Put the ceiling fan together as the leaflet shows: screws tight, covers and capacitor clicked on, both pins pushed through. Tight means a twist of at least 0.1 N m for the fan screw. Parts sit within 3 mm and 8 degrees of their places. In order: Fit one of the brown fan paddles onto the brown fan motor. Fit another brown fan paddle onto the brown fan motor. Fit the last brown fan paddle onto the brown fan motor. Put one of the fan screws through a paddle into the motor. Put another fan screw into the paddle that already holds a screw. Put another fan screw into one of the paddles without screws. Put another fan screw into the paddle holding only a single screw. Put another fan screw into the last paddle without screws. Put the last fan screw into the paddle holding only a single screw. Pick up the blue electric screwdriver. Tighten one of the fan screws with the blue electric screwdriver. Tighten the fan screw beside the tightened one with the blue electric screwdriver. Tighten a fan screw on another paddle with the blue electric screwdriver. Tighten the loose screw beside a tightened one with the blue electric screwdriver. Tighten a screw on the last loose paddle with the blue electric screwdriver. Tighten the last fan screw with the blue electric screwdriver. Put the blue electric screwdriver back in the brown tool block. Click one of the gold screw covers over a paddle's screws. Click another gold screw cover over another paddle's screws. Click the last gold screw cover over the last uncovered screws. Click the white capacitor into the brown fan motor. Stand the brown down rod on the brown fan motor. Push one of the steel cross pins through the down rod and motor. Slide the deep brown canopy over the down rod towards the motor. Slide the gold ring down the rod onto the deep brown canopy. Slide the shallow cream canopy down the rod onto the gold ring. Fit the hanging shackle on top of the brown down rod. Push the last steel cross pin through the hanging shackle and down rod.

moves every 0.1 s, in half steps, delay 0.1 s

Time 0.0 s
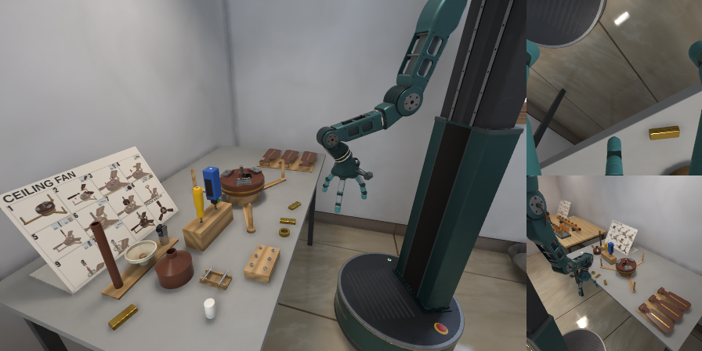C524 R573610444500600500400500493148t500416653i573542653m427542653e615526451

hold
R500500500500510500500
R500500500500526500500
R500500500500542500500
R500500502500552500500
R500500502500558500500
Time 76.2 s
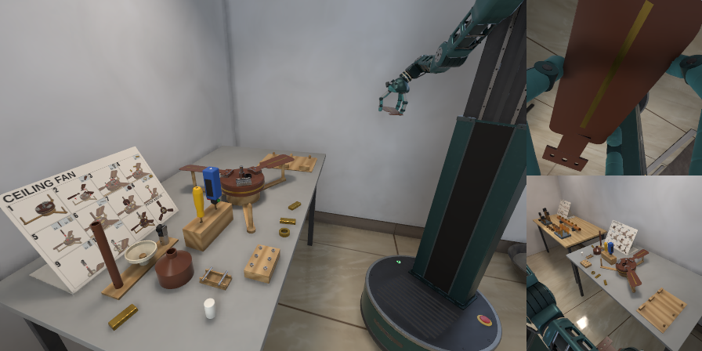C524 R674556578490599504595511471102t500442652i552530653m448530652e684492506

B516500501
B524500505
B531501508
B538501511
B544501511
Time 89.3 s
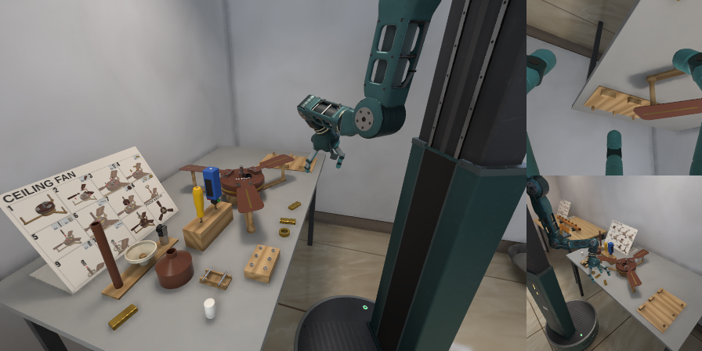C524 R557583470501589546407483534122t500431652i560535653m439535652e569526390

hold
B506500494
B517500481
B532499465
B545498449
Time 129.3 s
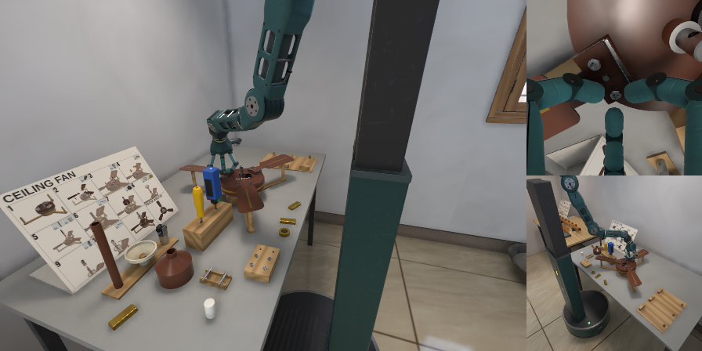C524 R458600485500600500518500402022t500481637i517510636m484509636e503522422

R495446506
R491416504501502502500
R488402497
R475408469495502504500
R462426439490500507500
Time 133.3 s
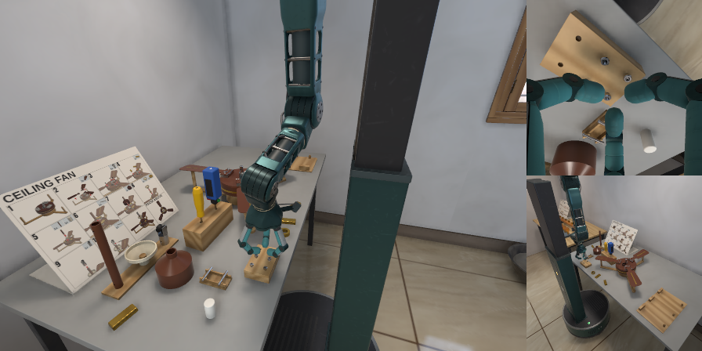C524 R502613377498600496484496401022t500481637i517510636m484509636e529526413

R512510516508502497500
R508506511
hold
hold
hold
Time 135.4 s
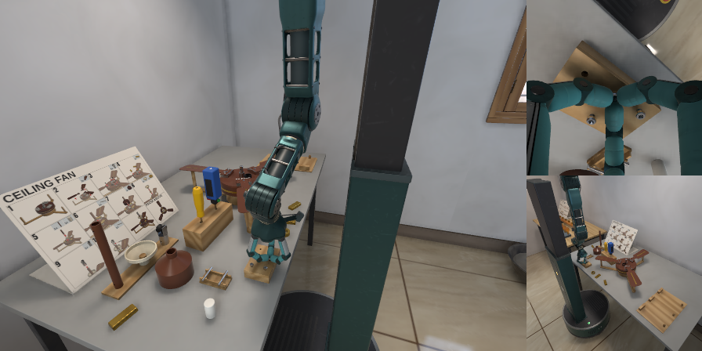C524 R504622379500600500484500401005t500490637i510506637m491505637e527526409

Rt500501499i498499498m502499498
Rt500502497i495497496m505497496
Rt500504496i493496494m506496494
R500494500
R500482497
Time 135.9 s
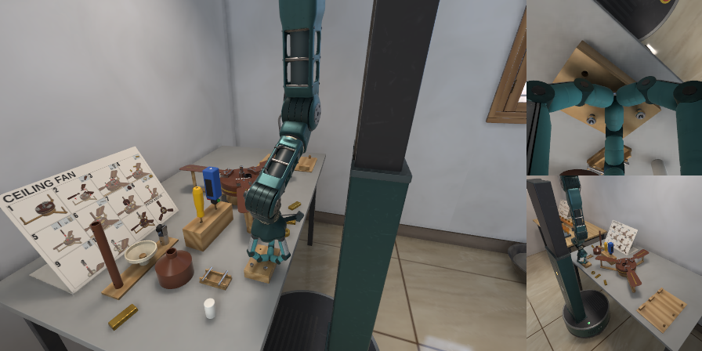C524 R504621379500600500484500401005t500490636i510506637m491505637e527526410

R493468488497498502500
R484454475491496504500t500504497
R470442453484494509500
R457434435478492511500
R448428429475492513500
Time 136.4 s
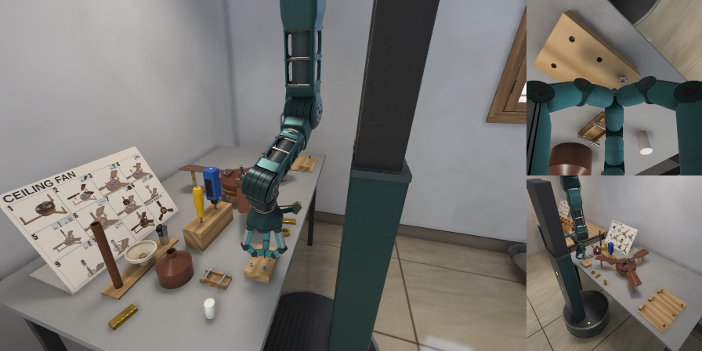C524 R498609370495599489488489401005t500490636i510506637m491505637e529526412

R443426433474494515500
R437426449476496515500
R431426467478498514500
R421428484481500512500
R410432500486502511500
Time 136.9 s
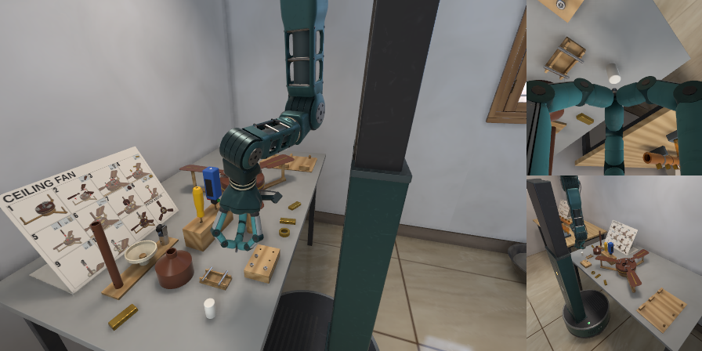C524 R481589358484594469494468406005t500490636i510506637m491505637e530526410

R403444520491504512500
R401458538496506511500
R411468558499508508500
R421474571500508507500
R431478581504508505500
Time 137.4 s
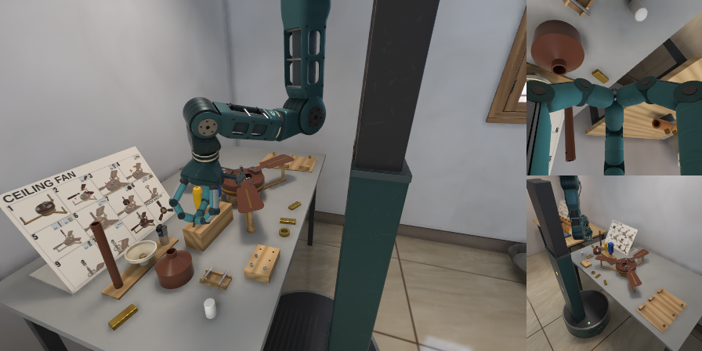C524 R457578369476591465492463408005t500490636i510506637m491505637e527527403

R437478587506510505500
R449478595508510504500
R458480604510510503500
R468486608510510500500
R475492611509510498500
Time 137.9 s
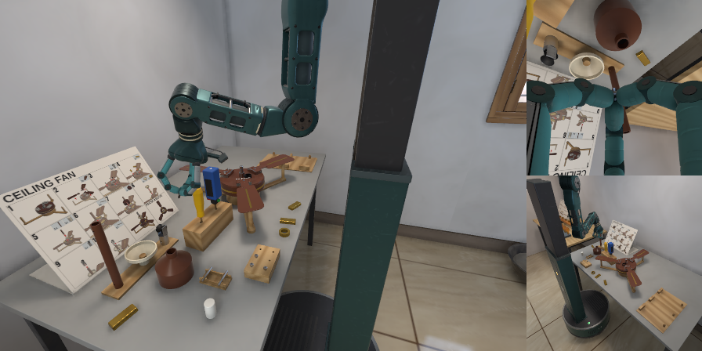C524 R444572395472592473485468407005t500490636i510506637m491505637e522527401

R486496612510510497500
R496498612510508497500
R502498610510508497500
R506500608511510494500
R512500606510510493500
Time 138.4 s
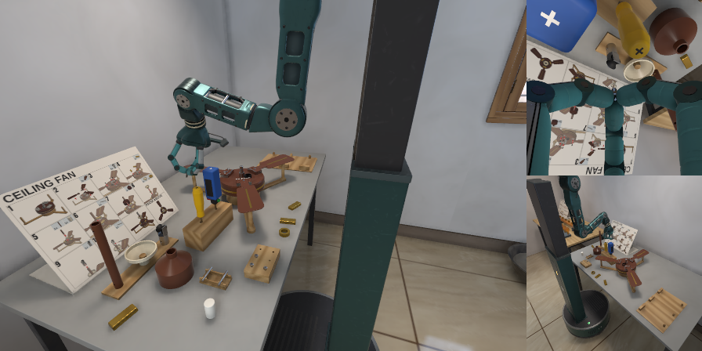C524 R443571424473594482477475406005t500490636i510506637m491505637e517526402

R520498607510510493500
R533496608511510492500
R540496605510510490500t500503498
R548498601510510490500
R553500598507510490500
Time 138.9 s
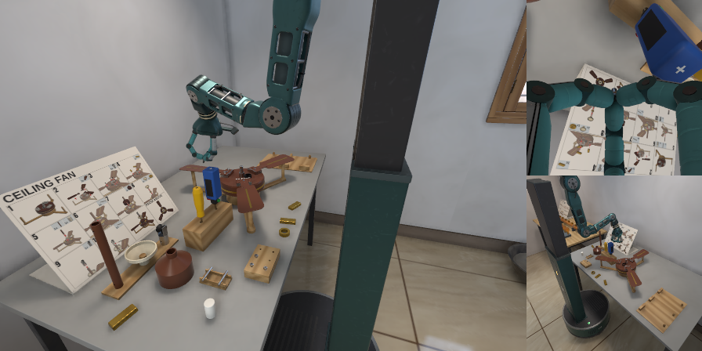C524 R451571452479597491468484407005t500490636i510506637m491505637e513526407

R558500594507510490500
R562502591508510487500
R570504588508508487500
R576506583506508488500
R579510576506510488500
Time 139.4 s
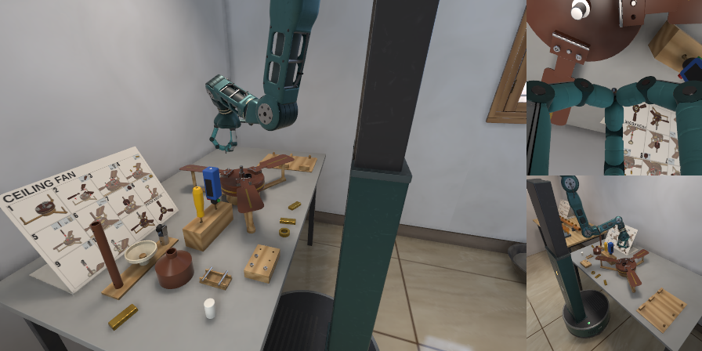C524 R469571476488599497459493409005t500490636i510506637m491505637e512525413

R581516569505510486500
R581524562504510485500
R576534556502508486500
R563558541502506489500
R549578526502504493500
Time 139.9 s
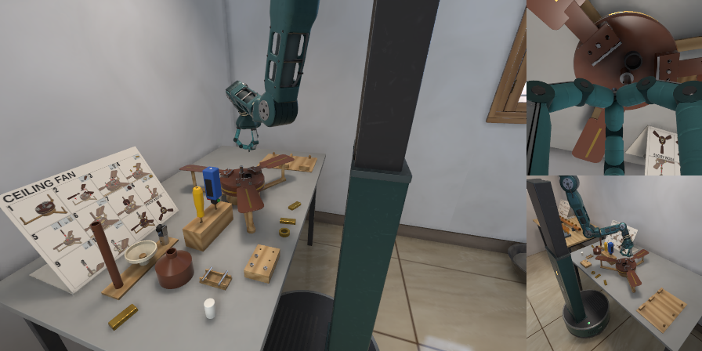C524 R489580492499600499452499412005t500490636i510506637m491505637e513524419

R529576509502502496500
R510560497
R500542493501500502500
R500528493
R499514496
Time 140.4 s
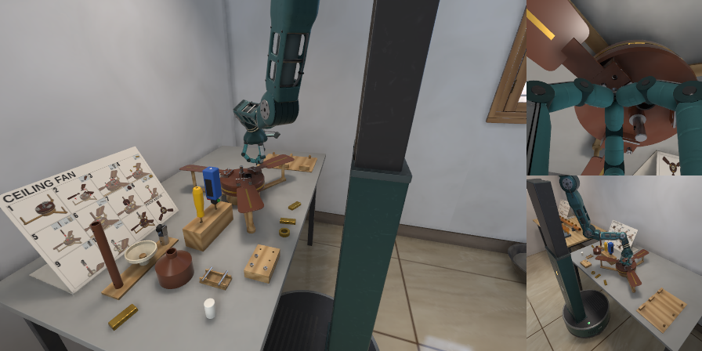C524 R493594492500600500451500413005t500490636i510506637m491505637e513524419

hold
hold
hold
R502508499
R503516500
R503518500
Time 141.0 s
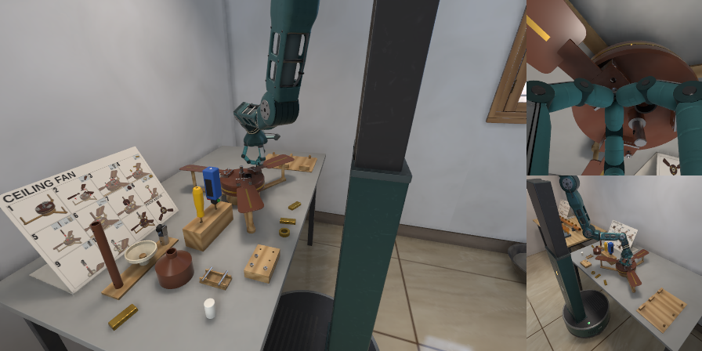C524 R493595492500600500451500413005t500490636i510506637m491505637e513524419

R501514502
R501510502
R501506502
R502502499
R502502496
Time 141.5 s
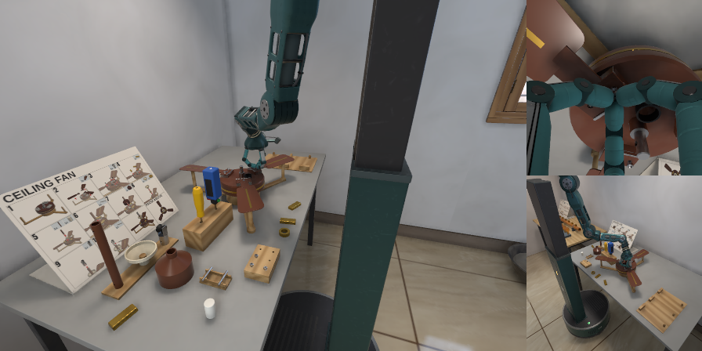C524 R494598492500600500451500413005t500490636i510506637m491505637e513524419

R505502496
R504502499
R503502500
R498502501
R496502498
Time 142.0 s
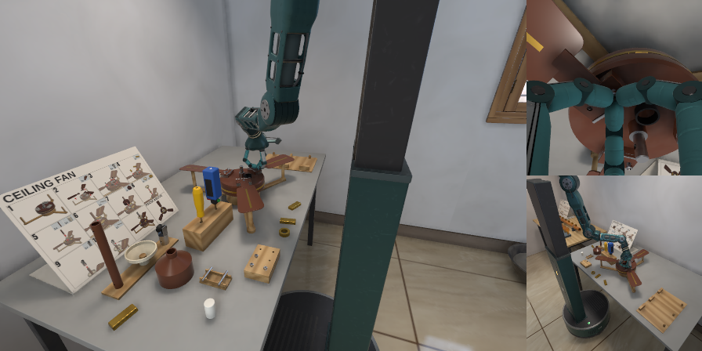C524 R494599492500600500451500413005t500490636i510506637m491505636e513524419

R496502495
R501502494
R503502498
R503502500
R501502502
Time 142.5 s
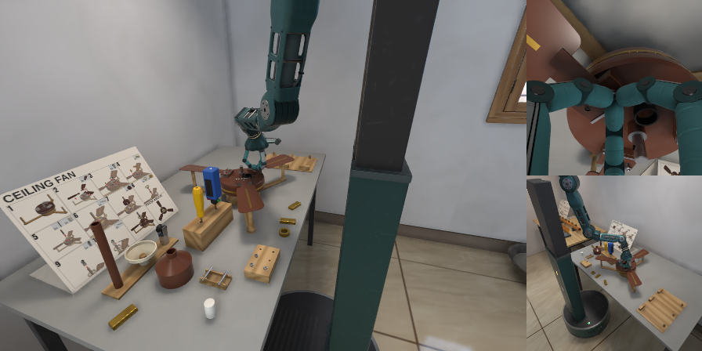C524 R494599492500600500451500413005t500490636i510506637m491505636e513524419

R500502503
R498502501
Rt500503499i493496494
hold
hold
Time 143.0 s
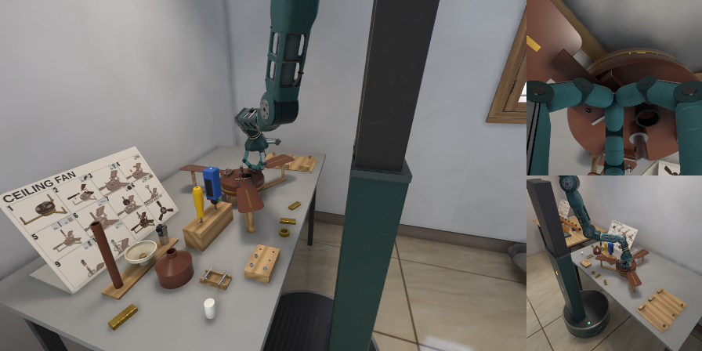C524 R494600492500600500451500413005t500490637i510506637m491505636e513524419

Rt500502499i496498497m503498498
Rt500500499i503502503m498501502
Rt500498500i504502503m497502502
Rt500498500i505503502m496502501
Rt500497500m496502501
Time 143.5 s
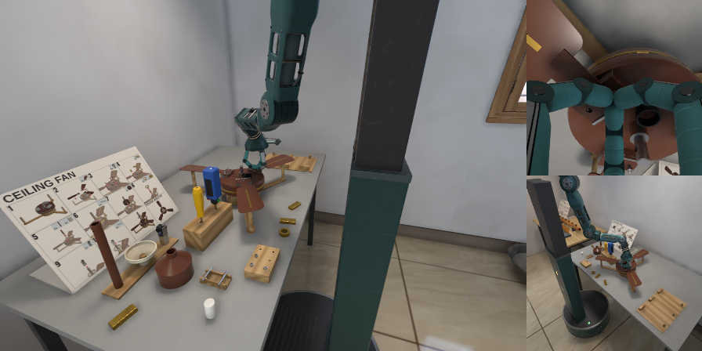C524 R494600492500600500451500413004t500489637i509505636m492505636e513524419

Rt500497500i504502501m496502501
Rt500493500i506503500m492505501
hold
Rm496503500
hold
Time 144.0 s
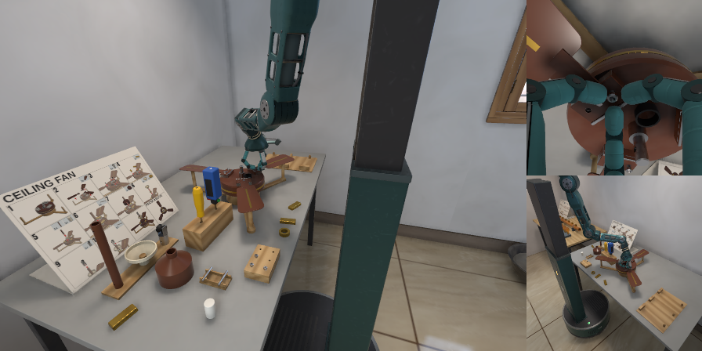C524 R494600492500600500451500413021t500481637i516509637m483510637e513524419

R500500500
hold
hold
R498474504
R496444508499500498500
R490416507500500497500
